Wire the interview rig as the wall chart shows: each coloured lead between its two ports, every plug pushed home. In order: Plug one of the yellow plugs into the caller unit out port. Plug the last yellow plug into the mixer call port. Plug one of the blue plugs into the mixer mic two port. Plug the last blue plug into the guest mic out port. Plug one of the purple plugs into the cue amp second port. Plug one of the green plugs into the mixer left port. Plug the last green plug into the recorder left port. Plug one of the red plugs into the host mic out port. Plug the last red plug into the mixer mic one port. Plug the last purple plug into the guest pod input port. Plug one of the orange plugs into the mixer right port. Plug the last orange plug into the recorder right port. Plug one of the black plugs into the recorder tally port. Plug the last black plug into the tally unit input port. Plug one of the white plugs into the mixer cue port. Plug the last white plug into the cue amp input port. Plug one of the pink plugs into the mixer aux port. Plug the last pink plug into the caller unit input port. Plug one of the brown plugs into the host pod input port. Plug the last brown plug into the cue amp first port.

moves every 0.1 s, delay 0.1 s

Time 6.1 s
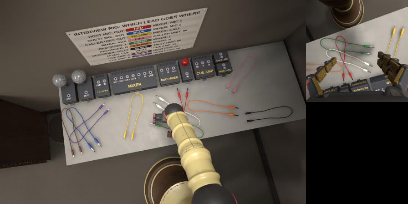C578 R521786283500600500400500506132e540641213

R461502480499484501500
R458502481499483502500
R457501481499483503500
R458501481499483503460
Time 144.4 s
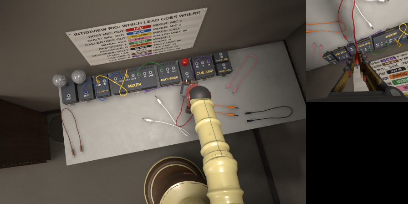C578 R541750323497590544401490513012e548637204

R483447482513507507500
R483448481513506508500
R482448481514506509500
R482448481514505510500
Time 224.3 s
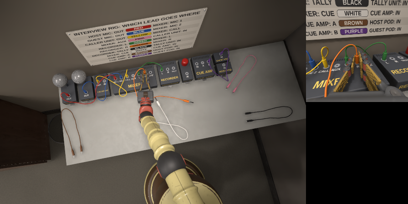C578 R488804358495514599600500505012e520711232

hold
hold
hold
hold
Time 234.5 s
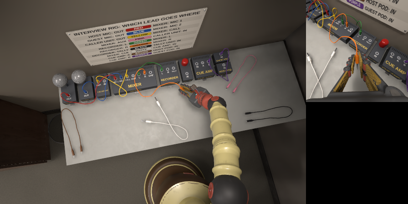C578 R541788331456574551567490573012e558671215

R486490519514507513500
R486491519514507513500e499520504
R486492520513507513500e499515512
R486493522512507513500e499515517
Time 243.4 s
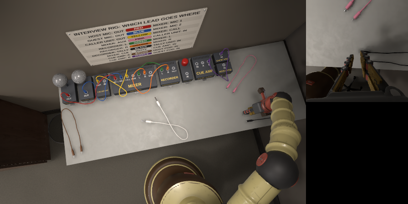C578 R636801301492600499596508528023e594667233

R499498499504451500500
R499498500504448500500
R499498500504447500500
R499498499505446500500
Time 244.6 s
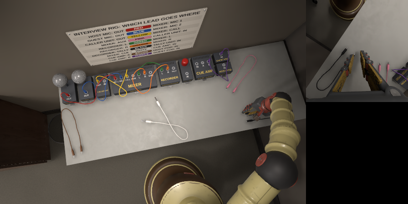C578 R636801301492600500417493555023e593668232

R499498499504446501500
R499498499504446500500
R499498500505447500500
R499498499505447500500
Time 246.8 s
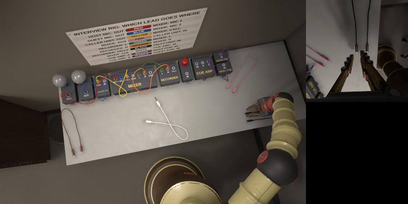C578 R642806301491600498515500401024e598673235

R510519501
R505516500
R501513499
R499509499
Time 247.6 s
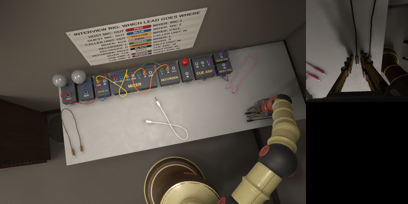C578 R647818302492600498515500401023e603681239

R499501499500500500476
hold
hold
hold
R499501501
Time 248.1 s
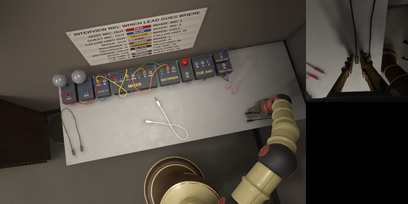C578 R648818302492600498515499401015e603682239

hold
hold
hold
hold
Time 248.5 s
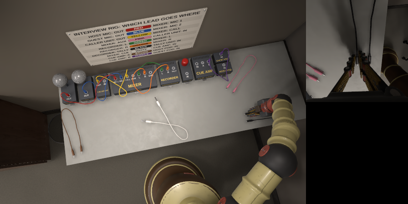C578 R648818302492600498515499401011e603682239

hold
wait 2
R499498499500500500500
hold
hold
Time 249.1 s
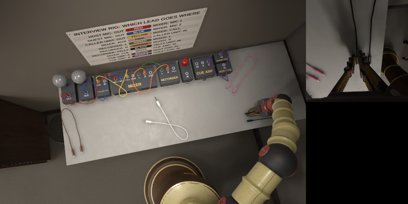C578 R648818302492600498515499401010e603682239

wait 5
R499498499500500500515
R499498499500500500508
hold
hold
hold
hold
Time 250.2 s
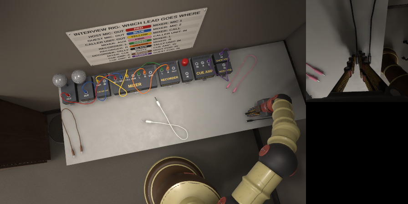C578 R648818302492600498515499401010e603682239

hold
hold
hold
R497498499
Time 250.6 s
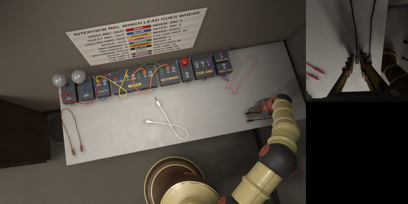C578 R648818302492600498515499401018e603681239

R495498499501500500500
R496499499
R498500499
hold
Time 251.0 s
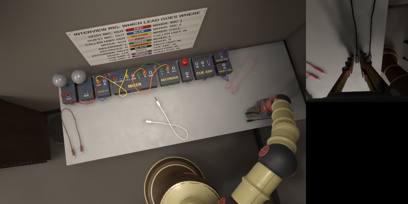C578 R647818302492600499515500401018e603681239

R499500499500500500482
hold
hold
hold
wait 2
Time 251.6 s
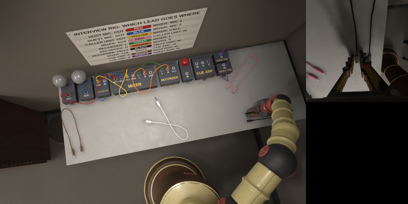C578 R647818302492600498515499401013e603681239

hold
hold
hold
hold
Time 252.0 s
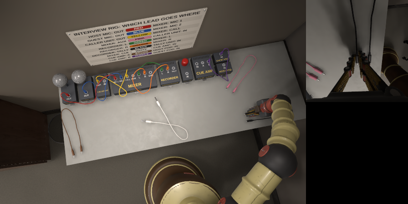C578 R647818302492600498515499401011e603681239

hold
hold
R499485500502499498500
R499470501505498496500
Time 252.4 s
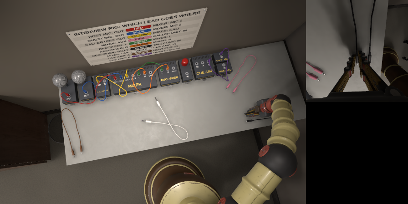C578 R647817302493600499515500401010e602680238

R497456501509496492500
R493453501510494490500
R487456505510491489500
R480463509510489489500
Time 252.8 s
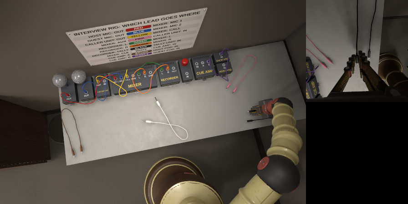C578 R645800303504599512523511403010e594668230

R471474513509488489500
R465482516509487490500
R460489517508486491500
R458492517509485492500
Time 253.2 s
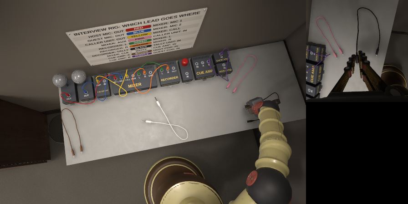C578 R632791309516595527543518411010e581657221

R456495518510486493500
R457495519512487493500
R461496518512489493500
R466497517512490493500
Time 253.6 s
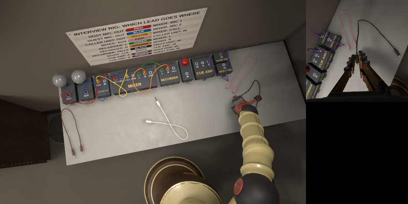C578 R614789317519587545562525425010e571654218

R471497515511491494500
R473497513510492495500
R474497511510493496500
R479498509508494497500
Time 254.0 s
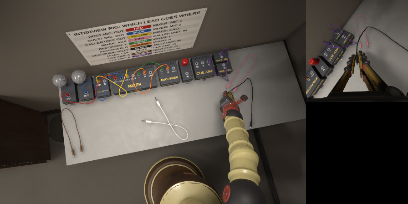C578 R602788323521577560573529438010e565658213

R484498507506495498500
R489499505503497499500
R491498503503497499500
R491497503503497499500
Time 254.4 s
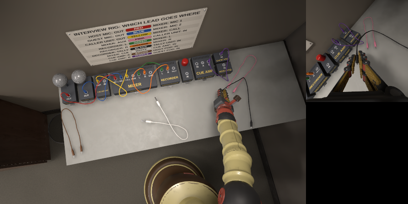C578 R595788326519572567577531445010e562661212

R491497503503498498500
R491498503502498498500
R492497503502498498500
R493497503503498498500
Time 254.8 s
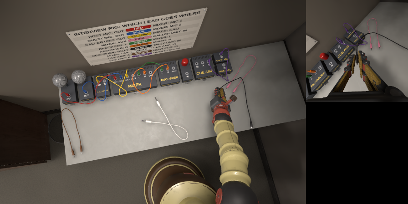C578 R591788328519569570580531449010e561662212

R492498503503497499500
R481499508505493497500
R467498515508489494500
R461498518510486493500
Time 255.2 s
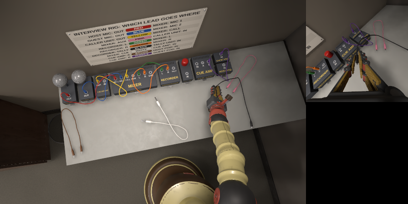C578 R585788331516564575585530457010e560663212

R461497518510485493500
R463497516510484493500
R466496515510484493500
R467496514510484493500
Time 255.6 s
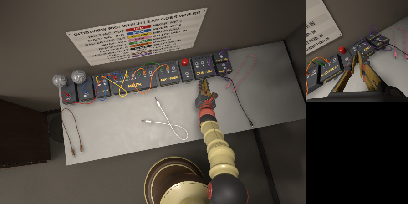C578 R568787339505551586595525480010e556667216

R467496514509484493500
R467497514510484494500
R467497514511484495500
R468498515511485495500
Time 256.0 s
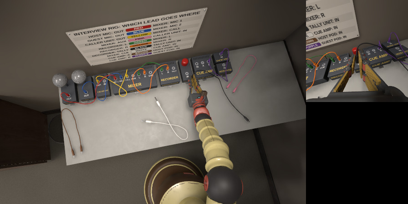C578 R551786346486537592598515508010e555674223

R469499517512485495500
R471502522513486496500
R475506528514487497500
R481511530515489498500
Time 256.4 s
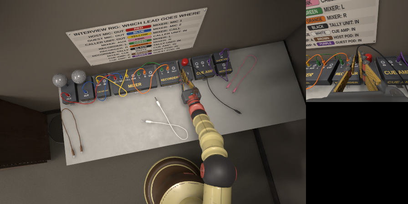C578 R539787354472523593596507528010e555682230

R486515529514492500500
R491519521510495500500
R496522513505498500500
R499519505
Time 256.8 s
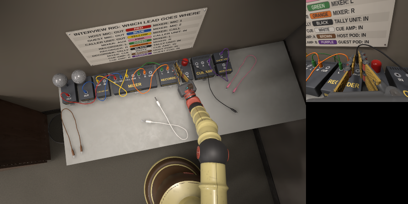C578 R533795365462508592592500538010e556700243

R500512501
R500505500500500500500
R501502499
hold
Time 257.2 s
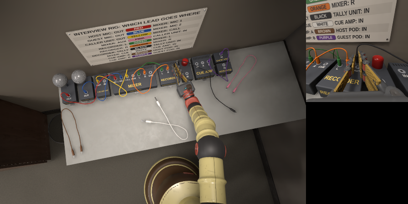C578 R533800366462507592592500539010e556706246

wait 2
R501499499
R501502499
R501503499
R501504498
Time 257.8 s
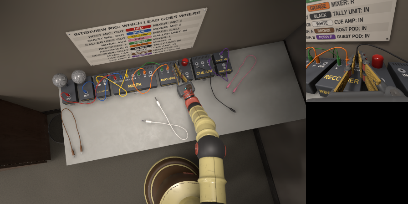C578 R533801366462508592592501538010e556707247

R500504497
R500504497
R500504496
R501505496499500500500
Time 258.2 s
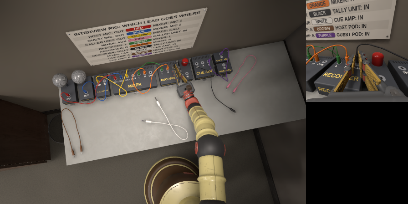C578 R533803366462507592592500538010e556709247

R501507496498500499500
R500508495
R500509495
R501511495
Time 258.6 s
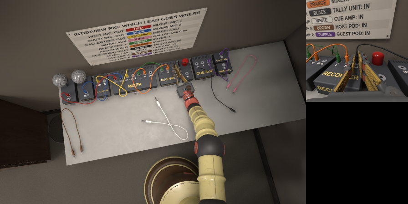C578 R533804366462507592592499538010e556710248

R501511495
R501508495497500500500
hold
hold
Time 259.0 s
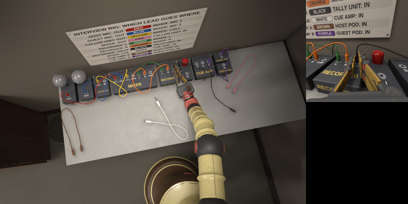C578 R533805366462506592592500538010e556711248

R501502496
R501497497
R501496497
hold
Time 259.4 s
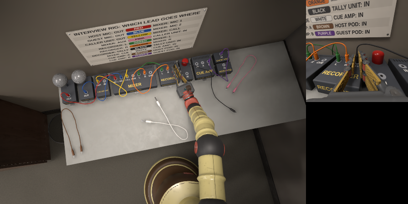C578 R533805366462509592592500538010e556709248

hold
R501497498
hold
hold
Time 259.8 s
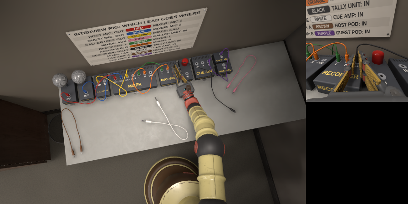C578 R533805366462509592592500538010e556709248

hold
R501497498500500500515
R501497498500500500510
hold
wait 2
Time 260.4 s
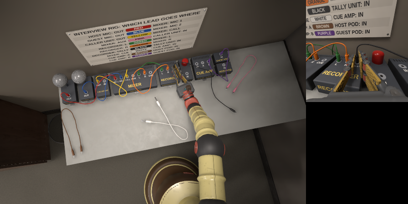C578 R533804366462509592592500538014e556709248

hold
hold
hold
R506493484
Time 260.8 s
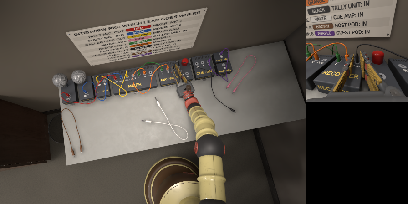C578 R533804366462509592592500538020e556709248

R512487470499500500503
R514477465495503501500
R513470469490506502500
R513469473487509503500
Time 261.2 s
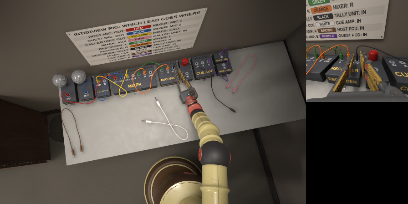C578 R538798355465514593594503535023e557700241

R515471476486511504500
R518477479487513506500
R521483481488514507500
R523491482489515507500
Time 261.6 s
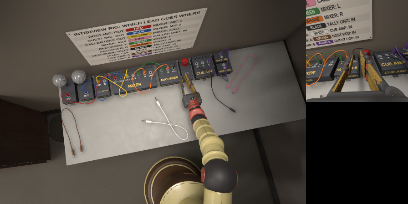C578 R545788345479530593597514517023e555680226

R524493484490515507500
R525497485490515508500
R526499486491515509500
R528500486491515509500
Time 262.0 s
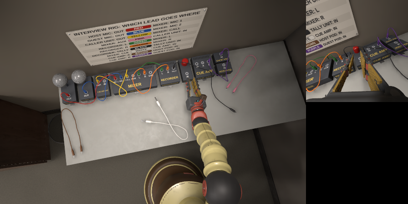C578 R555786339495542590596526493023e554671218

R529500485490515509500
R530499484490515509500
R531499483490515509500
R535500482488514509500
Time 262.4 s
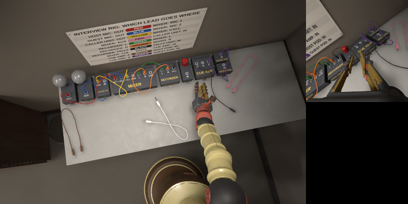C578 R567787333507555583588536469024e555666213

R538501481487513508500
R538501481486512507500
R535500481486511507500
R526498486488508506500
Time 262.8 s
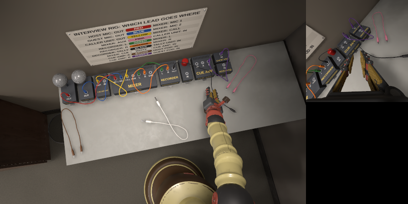C578 R582788326514571569576537447023e558660210

R517499490491505504500
R513500493493504503500
R513498494494504502500
R513497494494504503500
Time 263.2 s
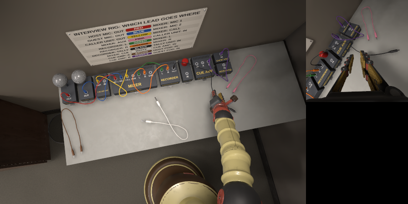C578 R589788322515580558569534436023e560656212

R513497493495504503500
R513499492495504503500
R514499492495504503500
R514499492495504503500
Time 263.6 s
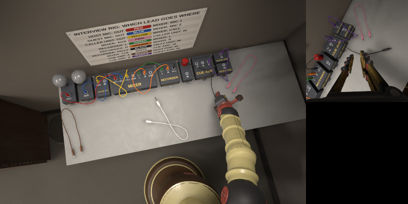C578 R594788320515585551564531430023e562654214

R514499492495504503500
R517500490494506503500
R527500485491509504500
R536500480487511505500
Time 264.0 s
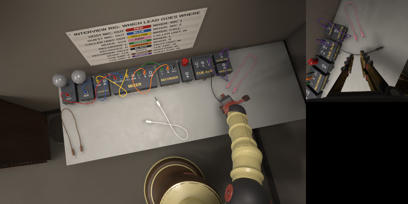C578 R601788316514590542557527422023e565654215

R541500477485512506500
R541502477485512505500
R539506477485511504500
R533511479485510503500
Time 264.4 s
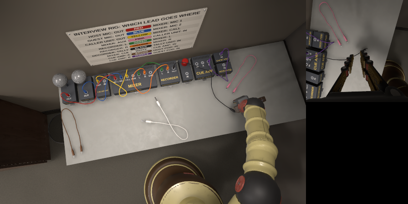C578 R618790307512597520541513410023e573655219

R525515483486509503500
R516519489488507503500
R508520494491505503500
R502515498494508502500
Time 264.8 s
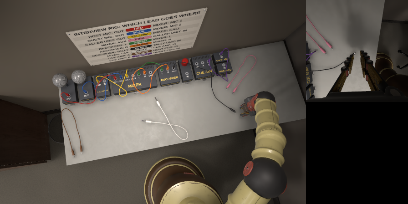C578 R628797302508600499529497404023e582662228

R499507500498518500500
R499501500501529499500
R499498499503540498500
R500498499503548497500
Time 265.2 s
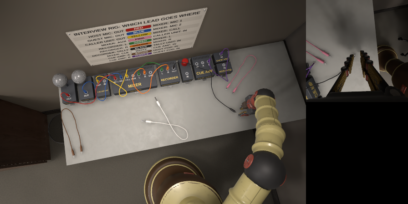C578 R628801302506600495497495400023e584666232

R499499499503550497500
R499499499503550498500
R499498499504551498500
R500497499504551497500
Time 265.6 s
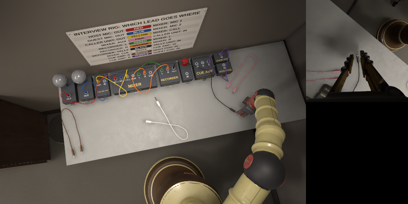C578 R628801302506600496423502436023e584666232

R499498499503550497500
R499498500503550498500
R499499499503551498500
R499499498503551498500
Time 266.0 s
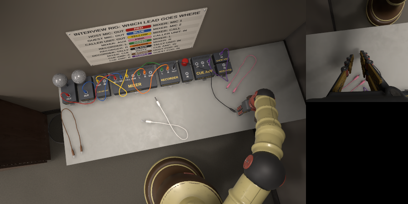C578 R628801302506600496400506496023e584666232

R499498498504550498500
R499498499504550497500
R499498499503551497500
R499498499503551498500
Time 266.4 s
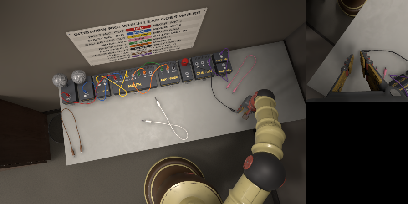C578 R628801301507600496432507573023e584666232

R500498499503550498500
R500498499503550498500
R499498499504551497500
R499498499504549497500
